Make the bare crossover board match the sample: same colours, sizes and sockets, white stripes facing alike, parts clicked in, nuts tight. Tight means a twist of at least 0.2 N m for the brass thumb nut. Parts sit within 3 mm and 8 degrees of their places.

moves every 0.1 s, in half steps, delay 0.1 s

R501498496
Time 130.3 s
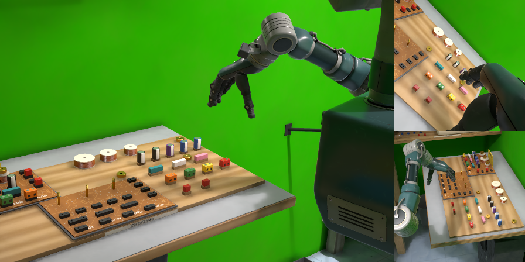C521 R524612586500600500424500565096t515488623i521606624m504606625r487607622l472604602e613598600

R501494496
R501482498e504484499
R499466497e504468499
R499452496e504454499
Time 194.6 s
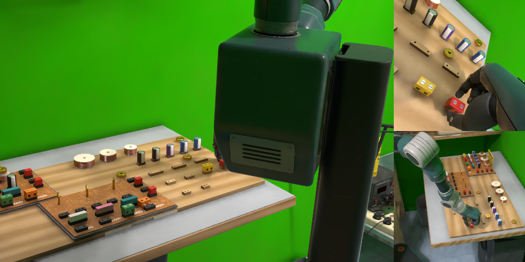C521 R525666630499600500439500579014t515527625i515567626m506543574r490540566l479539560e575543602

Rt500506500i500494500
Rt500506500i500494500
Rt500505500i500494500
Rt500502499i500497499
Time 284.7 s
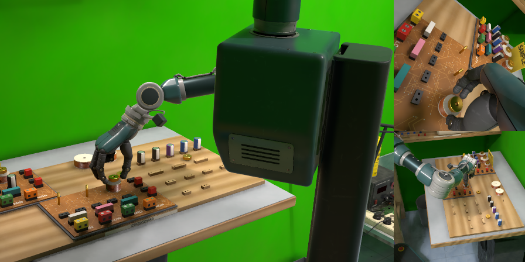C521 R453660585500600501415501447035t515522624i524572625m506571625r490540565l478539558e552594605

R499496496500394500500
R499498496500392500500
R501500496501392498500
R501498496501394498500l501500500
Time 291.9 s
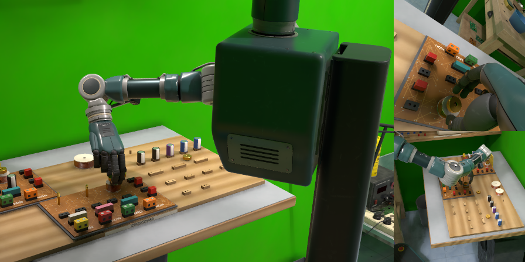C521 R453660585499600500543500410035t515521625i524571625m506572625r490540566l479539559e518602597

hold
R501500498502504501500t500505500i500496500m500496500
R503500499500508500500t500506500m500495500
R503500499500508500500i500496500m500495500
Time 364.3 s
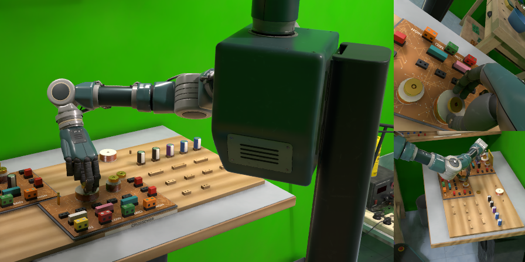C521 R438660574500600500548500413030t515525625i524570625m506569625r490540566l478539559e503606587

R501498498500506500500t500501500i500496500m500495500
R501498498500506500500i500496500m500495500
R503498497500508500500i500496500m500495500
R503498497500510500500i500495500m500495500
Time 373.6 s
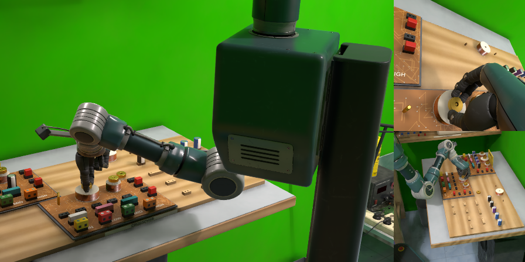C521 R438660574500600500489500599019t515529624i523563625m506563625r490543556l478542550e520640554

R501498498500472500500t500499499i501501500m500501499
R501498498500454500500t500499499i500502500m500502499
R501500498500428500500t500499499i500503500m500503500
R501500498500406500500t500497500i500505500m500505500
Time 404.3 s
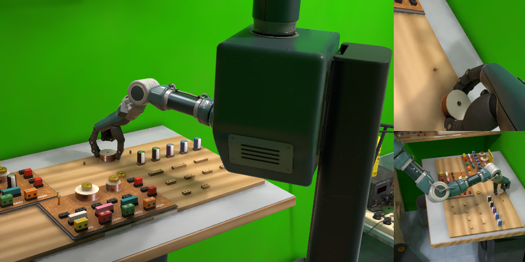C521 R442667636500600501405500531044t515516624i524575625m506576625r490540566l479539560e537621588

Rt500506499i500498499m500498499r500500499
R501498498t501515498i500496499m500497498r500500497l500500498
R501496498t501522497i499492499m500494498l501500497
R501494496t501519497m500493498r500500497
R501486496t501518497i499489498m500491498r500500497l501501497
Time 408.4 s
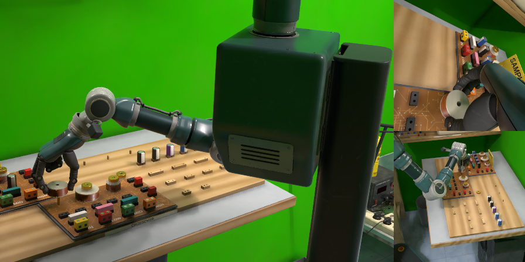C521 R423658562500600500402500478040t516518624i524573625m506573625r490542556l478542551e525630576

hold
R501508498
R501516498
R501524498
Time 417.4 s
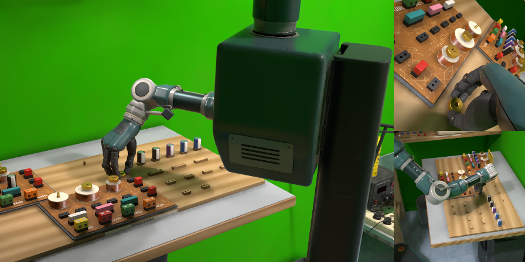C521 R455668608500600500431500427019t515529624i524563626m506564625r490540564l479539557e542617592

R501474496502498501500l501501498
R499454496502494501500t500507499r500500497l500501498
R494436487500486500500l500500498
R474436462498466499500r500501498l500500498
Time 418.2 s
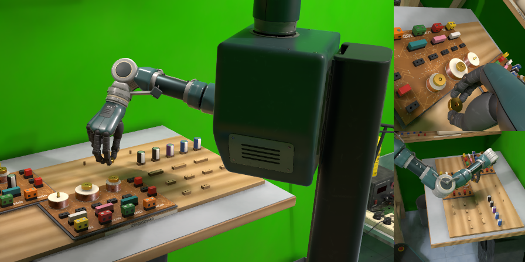C521 R447653596499600500461500408019t515529624i524562626m506563625r490541558l478541552e529613593

R437496410500424500500
R437496408501426498500t502509498r499501499e380464461
R438498406501428498500e387450461
R444498414500440500500e400456457
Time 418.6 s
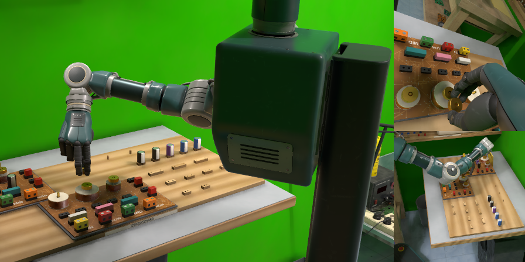C521 R434653578500600500514500401019t515529624i524562625m507563625r490542557l478541552e505610586

R453502426500456500500
R469510448500474500500
R483516469
R495514488
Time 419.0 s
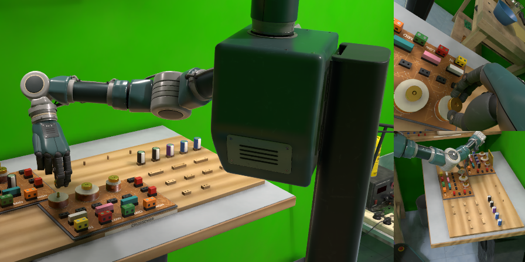C521 R424654563501600500546500411019t516529625i524562625m507563625r489542557l478541552e489603577

hold
hold
hold
hold
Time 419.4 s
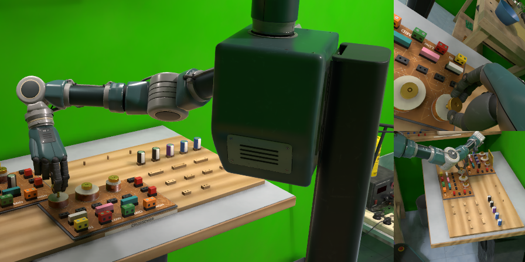C521 R423656562500600500547500412019t516529625i524562625m507563625r489542557l478541552e488604576

Re498486508
Re498476514
Re496470518
Re495470515
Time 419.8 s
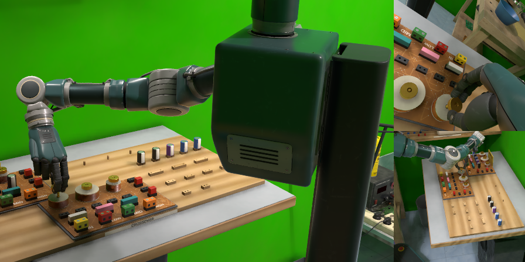C521 R423656562500600500547500412019t516529625i524562625m507563625r489542557l478541552e488602577

Re496470513
Re494470511
hold
hold
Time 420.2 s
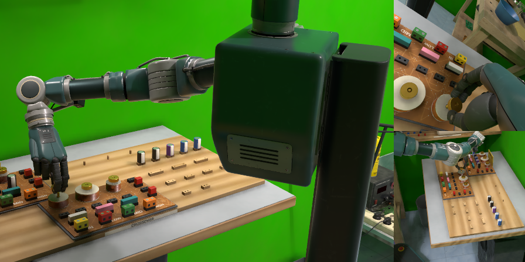C521 R423656562500600500547500412019t516529625i524562625m507563625r489542557l478541552e487596581

hold
R505504497
R508508501
R507510498
R503508497
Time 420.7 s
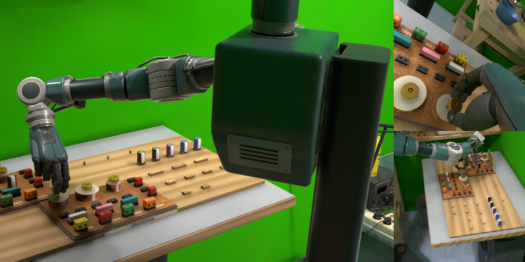C521 R423657562500600500547500412019t516529625i524562625m507563625r489542557l478541552e488596581

R501508496
R503506499
hold
R503500499
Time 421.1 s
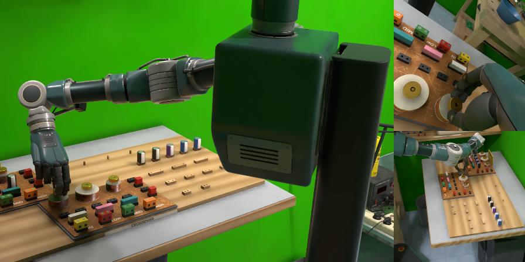C521 R424659562500600500547500412019t516529625i524562625m507563625r489542557l478541552e488596581

hold
hold
R501500496500506500500t501511497m500496498r500501499
R501502496500514500500t501513496i498493498m500495497
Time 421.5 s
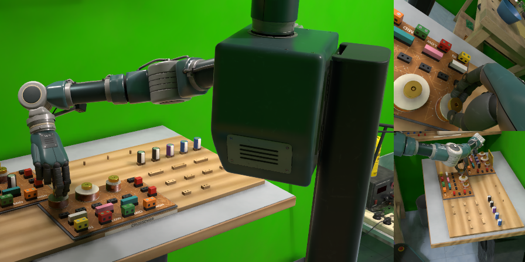C521 R424659562500600500547500412019t516529625i524562625m507563625r489542557l478541552e488597581

R501502496500526500500e518500514
R501502496501538503500t501513496
R501500496501558503500
R501500496500576500500
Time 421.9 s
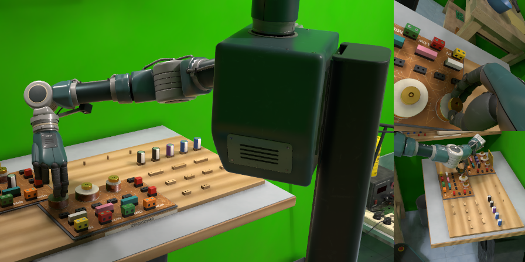C521 R424659562500600500531500405018t515529624i524562625m507563624r490543556l478541551e491597584

R501500496500592500500
R501500496499602502500
R503500499499604502500e588502546
R503500499499602502500
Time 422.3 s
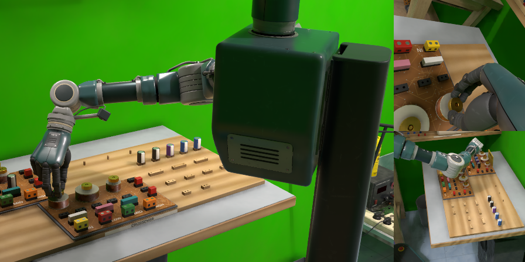C521 R424660562500600501470501404018t515529624i524562625m507563624r490543556l478541551e507601593

R501502498499598502500
R501502496499594502500e554522507
R502502494499592502500e547558484
R501502496500596500500e539588458
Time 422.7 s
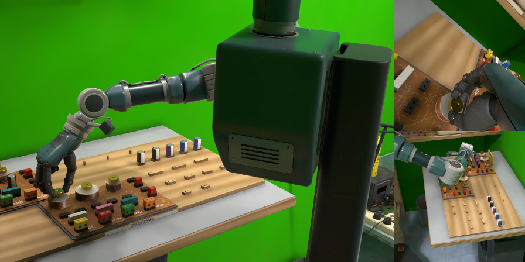C521 R424659562500600500416500446018t514529624i524562625m507563624r490543556l478541551e521601599

R501502498502600501500t504513497m499494499l500501499e521586448
R503502499502606501500
R503502499502608501500
R503502499501610498500
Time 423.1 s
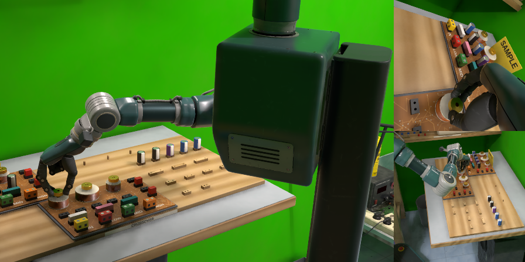C521 R423659562499600500401499512018t515529624i524562626m506563625r490543556l478542551e525617590

R503502499501612498500
R503502499501612498500
R503502499503606499500e429528420
R503502497503586497500
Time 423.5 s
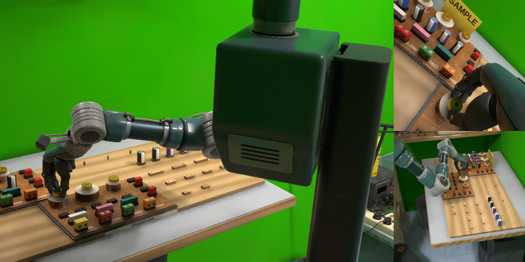C521 R423659562499600499437500578018t516529624i524562626m506562625r490543556l478542551e516628574

R503502497501562496500
R505502497501534496500
hold
hold
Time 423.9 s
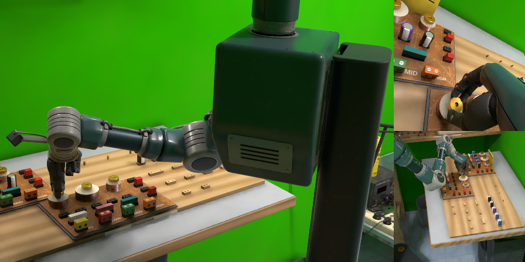C521 R423659562499600500479500598018t516529624i524562626m506562625r490543556l478542551e507630564

R503500497501494498500t500512497m500496498
R503500497501486498500t500505499i500497499m500498499
R503502497501468498500t500499500i500501500m500501500
R503502499500448500500m500501500
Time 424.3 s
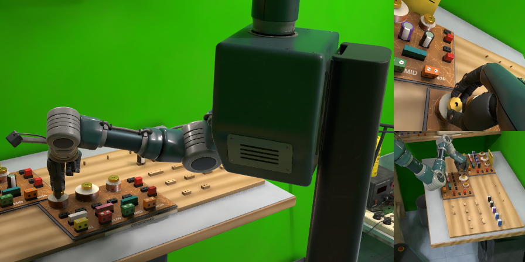C521 R424659562500600501475499597018t517529624i524563626m506562625r490543556l478542551e507630565

R501500498498424499500t499498500i500501500m500502500e550482565
R501500498498404499500t499498500i500502500m500503500
R501498496500392500500t499496500i500503500m500504500
R501498496500390500500t499494500i499508499m500507500r500498504l501498503
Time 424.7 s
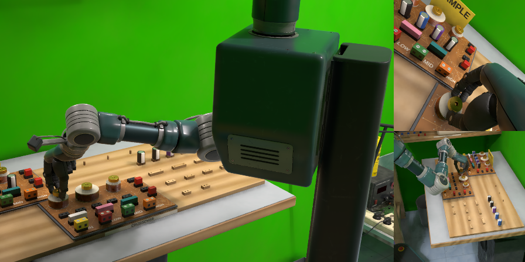C521 R424660563501600500432500573023t517527624i524565626m506565625r490543556l478542551e517626576

R499496496499390502500t499496500i500506499r500499503l501497505
R499496497497390501500i500504500r500498507l501497505
R501496498497394501500r500500504l500499505e506426559
R499496497497398501500r500500504e483410558
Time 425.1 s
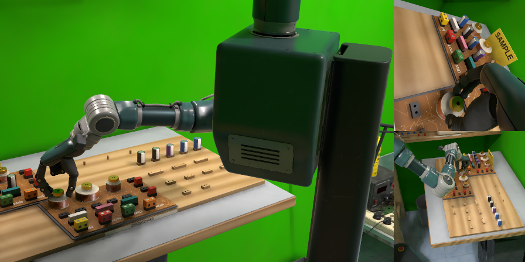C521 R424660562501600501400501504034t516522624i524572625m506571625r490541560l478539555e525616590

R500496500497406501500r500500502l500500503e469412544
R499496502499410502500r500500502l501500502
R500496500499410502500
R501498496498404499500r500500501
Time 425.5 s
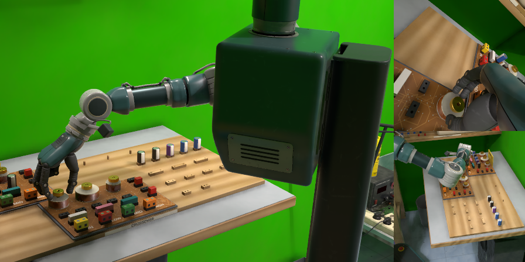C521 R424660562500600501419501441035t516522624i524572626m506572625r490541564l478539559e520601598

R499496497498398499500r500499501
R499496496498394499500
R499496496500392500500r500499501e398482450
R501496496500390500500
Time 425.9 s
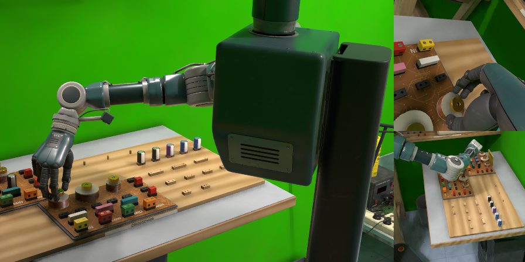C521 R424660562500600500477500403035t516522624i524572626m506572625r490541565l479539559e506601592

R501496496503390499500
R503498497503390499500
R503496499503396499500
R503496499503414499500
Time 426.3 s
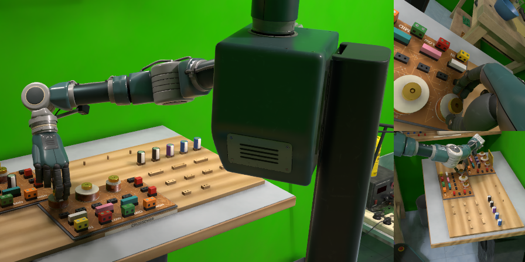C521 R424660562499600500551500414035t516522624i524572626m506572625r490540566l479539559e487597580

R503496499503438497500
R502496501503466497500
R503498499503488499500
hold
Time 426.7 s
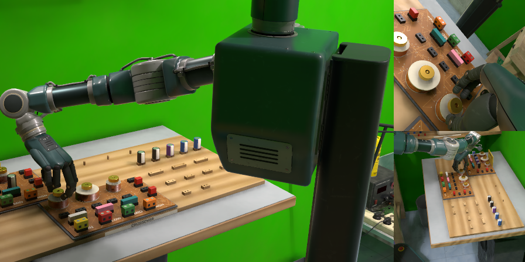C521 R424660562500600500584500446035t516522624i524572626m506572625r490540566l479539559e479594572

hold
hold
R501498498500504500500t499501500i500498500
R499498497500508500500t499505500i500494500m500496500
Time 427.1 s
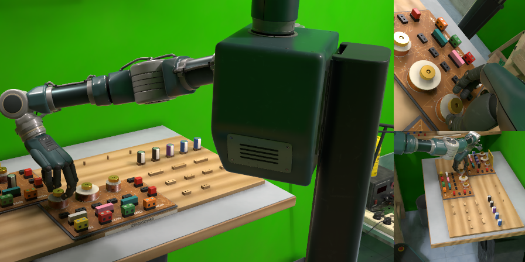C521 R424660562500600500585500447035t516522624i524572626m506572625r490540566l479539559e479594572

R501498498500508500500i500494500
R501500498500506500500t500505500i500494500m501496500
R503500499502506501500t500505500i500494500m501496500
R503500497502506501500t500504500i500494500m500496501
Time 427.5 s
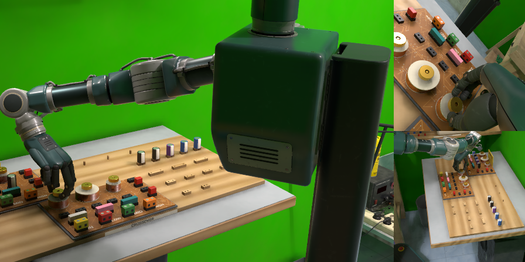C521 R423660562500600500582500443025t515527624i524566626m506568625r490540566l479539559e479594571

R503498497500506500500t500499500i500498500m500496501
R503498499500510500500t500499500m500495500
R501500498500524500500t500502499i499497499m500499499e507498511
R501500498500538500500t501509498i499493498m500496498r500500499l500500499
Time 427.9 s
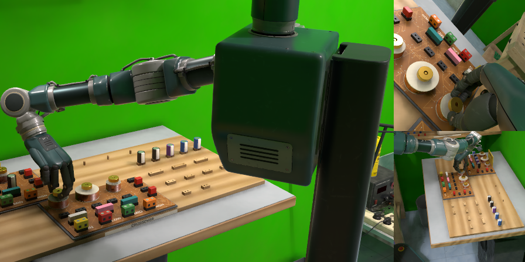C521 R424660562500600500579500439022t515527625i524563626m507564626r490540566l479539559e480594572

R501498498499560502500t502516496i498490497m499493497r500500497l500500497
R501498496499580502500t502520494i498488496m499490496l501500497
R501498496499596502500i498488496r500500497
R501498496500606500500r500500497l501501498e587522562
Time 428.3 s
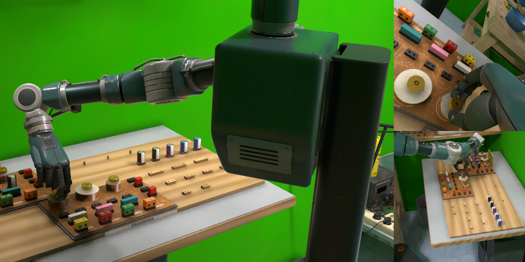C521 R423660563500600500549500413018t514530624i524562626m506563625r490540563l479539557e487597580

R501498496500610500500l501500498
R501498496499610502500r500500497l500500498
R501498498499610502500t503518495r500501497l500500498
R501498498499608502500e583498542
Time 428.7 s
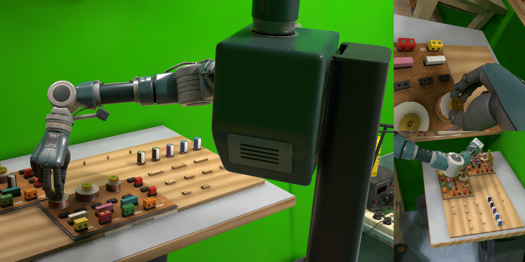C521 R424660562500600501475501403017t514530624i525561626m506562625r490540561l479539555e506601592

R499498497499600502500r500501497l500501498
R499498496499594502500e552508515
R499498496499592502500e545544490
R499498496499594502500t504519494m500493497r500501499l500501499e540580462
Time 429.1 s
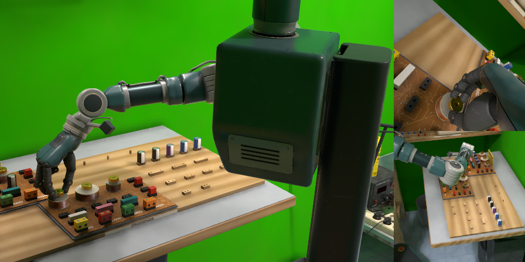C521 R423660562500600501418501443017t514529624i525561626m506562625r490541557l479540552e520601598

R501500498500598500500e526590447
R501500498500604500500
R501500498500610500500r499501499l500501499
R501500498502612501500
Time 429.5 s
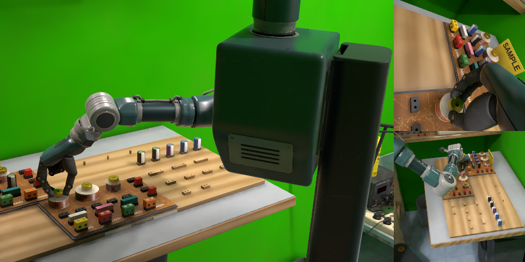C521 R423660562500600500400500507017t514529624i525561625m506562625r490542556l478541551e525617590

R501500498503614499500
R501500498501614498500
R501500498501610498500
R501500496501590498500
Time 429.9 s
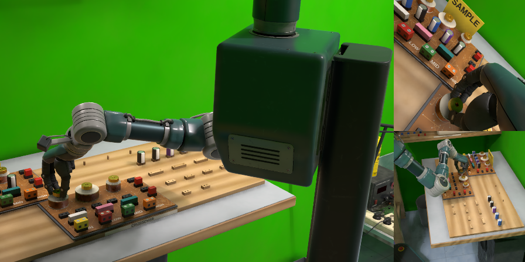C521 R423660562499600500435500576017t514529624i525561625m506562625r489542556l478542551e516628574

R501500496501566496500e447504449
R501500496501536496500
hold
hold
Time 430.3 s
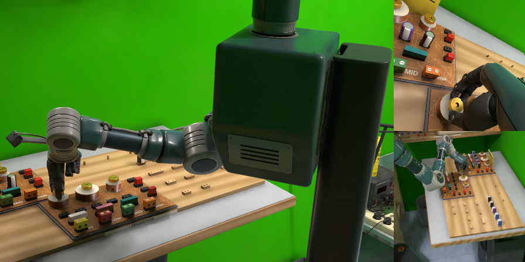C521 R423660562499600500478500598017t513529624i525561625m506562625r489542556l478542551e507630563

R501500496501494498500t504514496i498492498m500495498
R501500496501486498500t501504499i499498499m500499499
R501500498500468500500t500499500i500501500m500501500
R501500498500448500500t500499500i500501500m500501500
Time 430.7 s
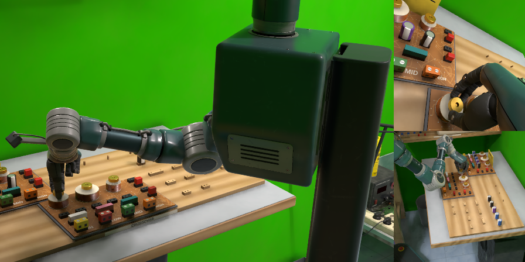C521 R423660562500600501475499597018t514529624i524561626m506562625r489542556l478542551e507630564

R501500498500424500500t500498500i500502500m500502500
R501500498501404498500t499498500i500502500m500503500e559472576
R501498496500394500500t499495500i500508500m500506500r500499502l500499501
R501498496500390500500t500493500i500509500m500507501r500499504l500499503
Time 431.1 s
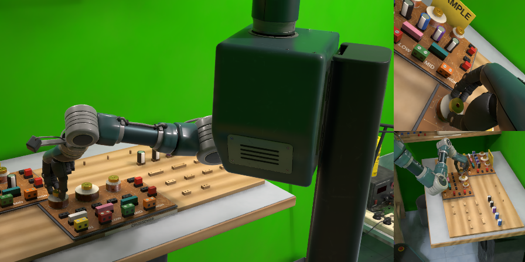C521 R423660562500600501432500573023t514526625i524563626m506565625r489542556l478542551e516627575

R501498496498390499500t501496500r500498507l500499504
R501496498498390499500t501499500i499503500m500502500l501498506
R501496498497394501500t501501500r500500504e509434557
R501498496497396501500r500501503l501500503e486420554
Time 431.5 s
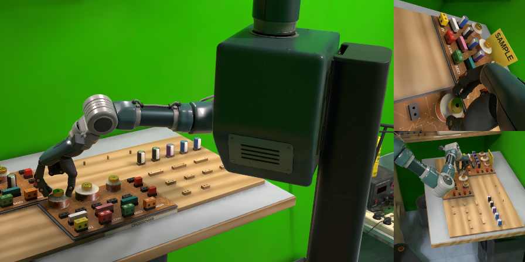C521 R423660562501600501400501504036t514521625i524572626m506571626r490540562l478540555e525617589

R501498498497400501500r500500502l500500502e466414546
R499496502497406501500r500500502e455438521
R499496502498406499500
R501498496498402499500l501500501
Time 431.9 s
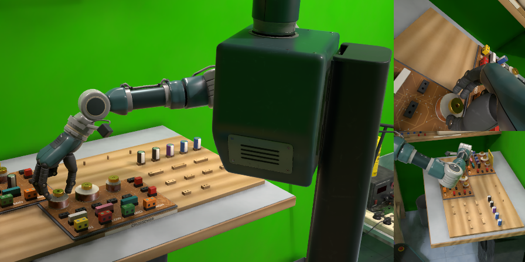C521 R423660562500600501421501439035t515521625i523572626m506571625r490541565l478540559e519602597

R502498494500396500500
R501498496500394500500
R501498496500390500500
R501498496501390498500l500499500
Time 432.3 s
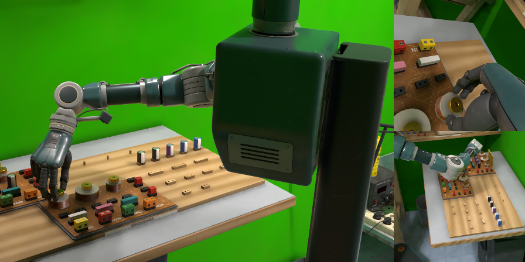C521 R423660562499600501481500402035t515521625i523572626m506571625r490541566l479540559e505602591

R503498497501390498500
R503496499503390499500e403464429
R503496499503400499500
R502496501503418499500
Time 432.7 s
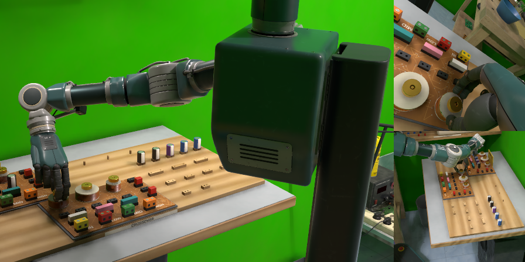C521 R423660562499600499555500416035t515521625i523572626m506571625r490541566l478539560e486597578

R504498499503444497500
R504498499503472499500
hold
hold
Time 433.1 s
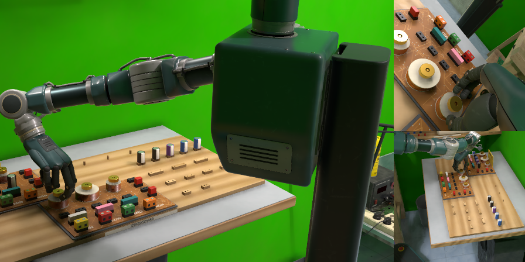C521 R423660562500600499584500446035t515521625i523572626m506571625r490541566l478539560e478594571

hold
R503498497503504499500t500506500i500494500m500495500
R503498497503508499500
R505498497500508500500t500506500i500494500m501495500
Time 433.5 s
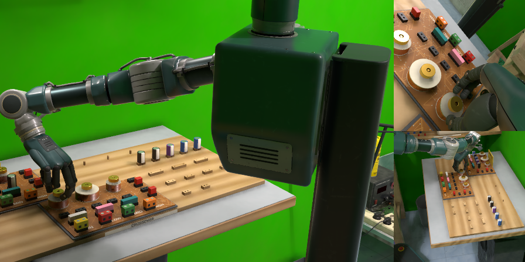C521 R423660562500600500584500446033t515522625i524571626m506570625r490541566l478539560e478594571

R504498499499506502500t500505500i500494500m501495500
R503498499500504500500t500501500i500494500m500495500
R501498496500506500500i500494500m500495500
R502498494500508500500t501504499i500497499m500498499
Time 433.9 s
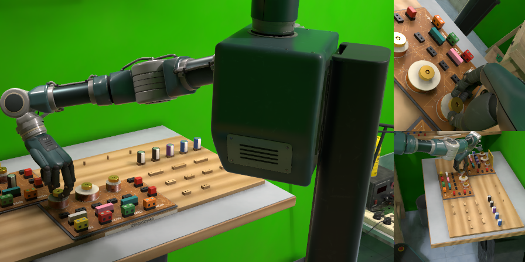C521 R424660563500600500582500442021t514528625i524563626m507564626r490541566l478539560e479594572

R503500497500510500500t501513497i499495498m500497498r500500498l501501499
R501500498500522500500t501517495i499494497m499495497r500500497l501500497
R501498496500538500500t501515496
R502498494500560500500t502514496i499492498m500494498r500500497l501500497e535510535
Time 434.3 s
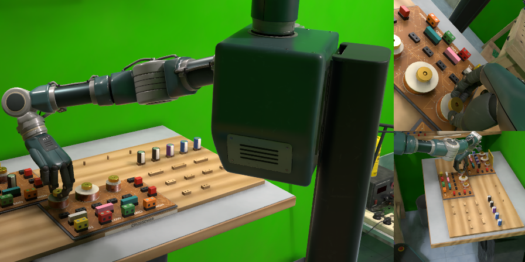C521 R423660562500600500576500435018t514529624i524562626m506563625r490541564l479539558e480595573

R502498494499580502500r500500497
R503498497499598502500t503516496m500494498l501501498
R503498497499608502500t502514496m500495498r500500497l500500498
R501500496500612500500t503516495i498492497m499494498l500500498e598520561
